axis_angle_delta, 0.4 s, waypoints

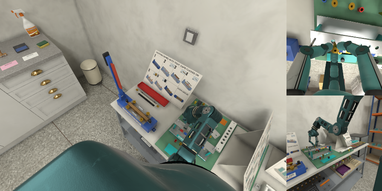R 504 100 151, 0 0 -100, -34 -94 0, 12, tips 0 -12 152, 13 8 152, -13 8 152. Base. Head 45 53. Camera 82 53 884, 42 42 -80, 71 -70 0

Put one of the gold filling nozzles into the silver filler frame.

position: -0.2 0.4 -2.4; rotation: -0.96 0.26 0.07 2.8; gripper: 0.0; thumb: 0.0 0.9 -0.4; index: -1.4 -0.6 -0.7; middle: 1.4 -0.6 -0.7
